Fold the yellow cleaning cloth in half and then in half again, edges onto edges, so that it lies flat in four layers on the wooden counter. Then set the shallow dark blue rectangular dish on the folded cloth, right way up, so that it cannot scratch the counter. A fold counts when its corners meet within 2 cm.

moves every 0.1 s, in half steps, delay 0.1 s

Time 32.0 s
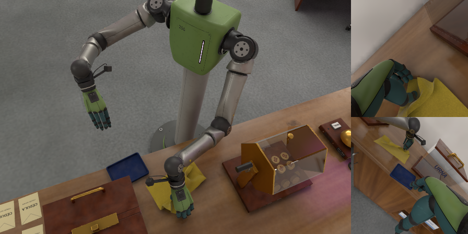C555 R439732407500600500552500415096t515488623i521606624m504606625r487607622l472604602e418713504 L521769321499600501463499593029t514475625i521431625m504431625r487431622l472429609e569742404

L499510506
L497510507t501494500i500503501m500505500r500505500l500505500
L499510506t501494500i500503501m500505500r500506500l500506500
L500510507t501495500i500505500m500505500l500506500
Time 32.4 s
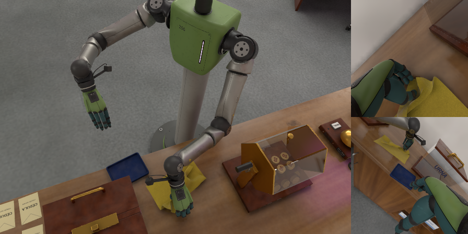C555 R439732407500600500552500415096t515488623i521606624m504606625r487607622l472604602e418713504 L521769322499600501463499593020t514471625i521434626m504436625r487436622l472434609e569742405

L498510508t501494500i500507500m500505500r500506500l500506500
L498510508t501494500i500507500m500505500r500506500l500506500
L497510507t501494500i500507500m500505500r500506500l500506500
L497510507t501494499i500508499m500505500r500506500l500506500
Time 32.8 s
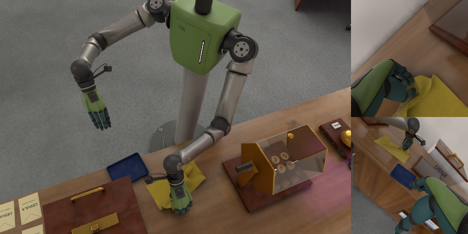C555 R439732407500600500553500415096t515488623i521606624m504606625r487607622l472604602e418713504 L520769323499600500463499593008t514465625i521441626m504443625r487444622l472442610e569743406

L498510508t501493499i500508499m500505500r500506500l500506500
Li500507499m500505500r500506500l500506500
Lt500495500i500501499m500505500
Lt500495500m500505500
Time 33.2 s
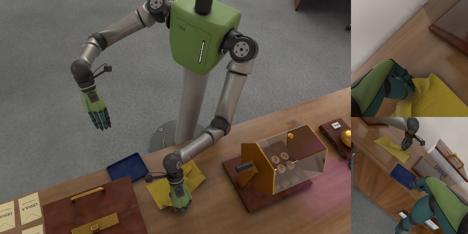C555 R439732407500600500553500415096t515488623i521606624m504606625r487607622l472604602e418713504 L520769324500600500463500593000t515460625i521447626m504449626r487451622l472450610e569743406

Lt500494500
Lt501491498i499505499m500502499
Lt503476488i499514495m500506496
Lt506460478i498524490m501512494
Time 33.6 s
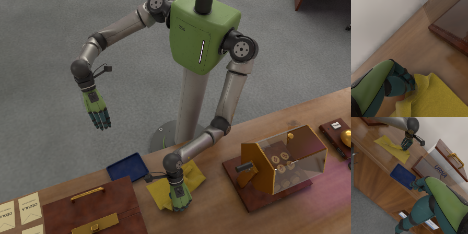C555 R439732407500600500553500415096t515488623i521606624m504606625r487607622l472604602e418713504 L520769324500600500463500593000t515455625i521447625m504452625r487452622l472451610e569743406

Lt507457473i497526487m502513492
Lt507460475m502513493
hold
hold
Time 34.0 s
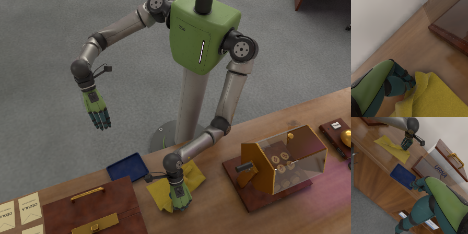C555 R439732407500600500552500415096t515488623i521606624m504606625r487607622l472604602e418713504 L520769324500600500463500593000t514449623i522449626m503453625r487452622l472451610e569743406

hold
hold
hold
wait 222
L497500502
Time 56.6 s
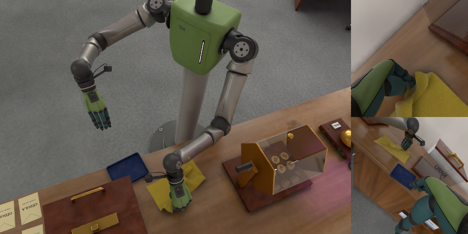C555 R439732407500600500553500415096t515488623i521606624m504606625r487607622l472604602e418713504 L520769324500600500463500593000t514449623i522449626m503453625r487452622l472451610e569743406

L497490502
L495482503499500498500
L493476504497500499500
L492476506496500498500
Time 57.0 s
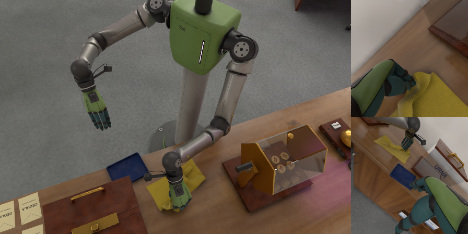C555 R439732407500600500552500415096t515488623i521606624m504606625r487607622l472604602e418713504 L519766325500600500463500593000t514449623i522449626m503453625r487452622l472451610e569743406

L493478504496500498500
L495486503497500499500
Lt501507502i499501500m501497500r500497500l500498500
Lt500509501i499500500m500497500l500496500
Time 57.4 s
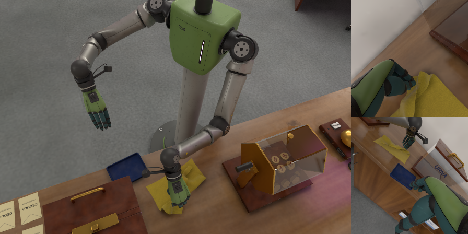C555 R439732407500600500553500415096t515488623i521606624m504606625r487607622l472604602e418713504 L518763325501600498463503593000t514450623i523448626m504452625r487452622l472451610e568742406

Li500501500
Lt499504500
Lt500497498i500504499m499498501
Lt500501499i500502499m499497501
Lt500502500
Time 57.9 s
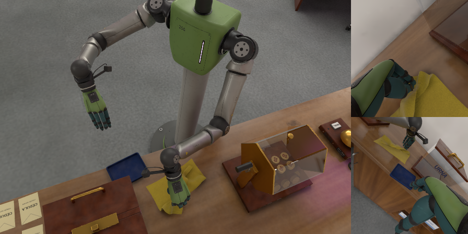C555 R439732407500600500553500415096t515488623i521606624m504606625r487607622l472604602e418713504 L518763325501600498463503593000t514454622i523448626m503452624r487450622l472447610e568742406

Lt500500499
L502496499t500501500i499500500m499497501r500498500l500499500
L504490495t500512502i501491502m499488502r500491501l498490501
L506488491t500526502i500477502m498477503r500480501l499479501
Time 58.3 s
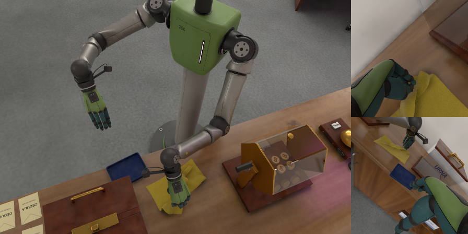C555 R439732407500600500553500415096t515488623i521606624m504606625r487607622l472604602e418713504 L518762325501600498463503593000t514456622i523448626m502449625r487448622l472446610e568742405

L507490488501500502500t500530501i501471501m499472501r500478500l500477500
L508492487t500521500i499481499m501481499r500480499l501484499
L508496487503500501500i498491498m502491498r500488499l501490498
L509498485t501503500i498498498l501494499
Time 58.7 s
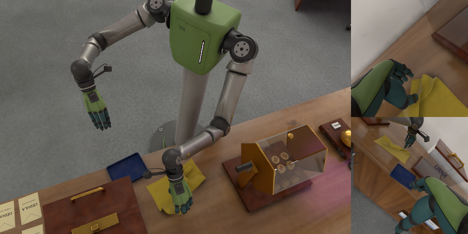C555 R439732407500600500553500415096t515488623i521606624m504606625r487607622l472604602e418713504 L520760323500600498463502593051t514486624i523420627m502420626r487423622l472422610e568741404

L509500485
L508500487
L504500492501500502500t501499501i500501500m501500500
hold
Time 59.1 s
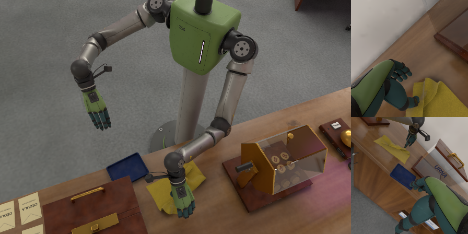C555 R439732407500600500552500415096t515488623i521606624m504606625r487607622l472604602e418713504 L522760320500600499463501593053t515488624i521419626m503419626r487419622l472417609e569740402

hold
hold
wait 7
L498504501502486499500t500496500i500505500m500505500r500505500l500504500
L498506504503474501500t500490500i500510500m500511500r500510500l500510500
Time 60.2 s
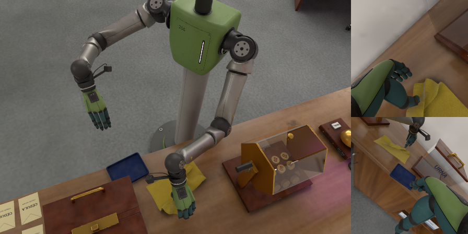C555 R439732407500600500553500415096t515488623i521606624m504606625r487607622l472604602e418713504 L522760320500600500462500592052t515486625i521420626m504419626r487419622l473417609e567739402

L495506503504470502500t500499500i500502500m500503500r500506500l500507500
L495508503504470502500t500487498i499506499m500504499r500506500l500507500
L495508503504472502500t500498500i500504500m500504500l500502500
L495510503503476501500t500496500i500505500m500506500r500504500l500504500
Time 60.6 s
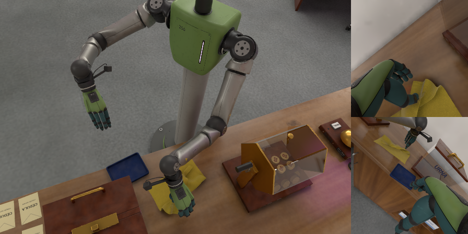C555 R439732407500600500553500415096t515488623i521606624m504606625r487607622l472604602e418713504 L521762321498600503442496581034t515476624i521428625m504427625r487429622l473427609e561737402

L498514501503484501500t500495499i500503499m500502499
L498516501t502477493i499512497m500506498
L500510500t500496499i500503500m500502500
L500504500t501491497i500506499m500505499
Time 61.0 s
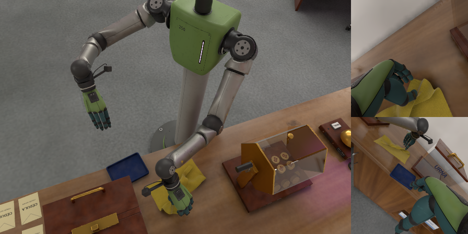C555 R439732407500600500553500415096t515488623i521606624m504606625r487607622l472604602e418713504 L520765321497600504434495575012t516463621i521437624m504433624r487431622l473430609e559736402

Lt499512504i500494502m500498501
Lt499510503i500495501
hold
L500504500498502501500
